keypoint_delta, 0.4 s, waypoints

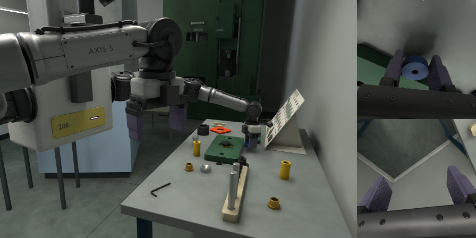R -40 150 483, 0 100 0, 75 0 66, 94. L 366 432 1163, 0 100 0, 9 0 -100, 43. Base. Camera 1288, 0 26 97, 100 -1 0

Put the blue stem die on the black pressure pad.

R500500500 L438441494497501510499501490 B500500500
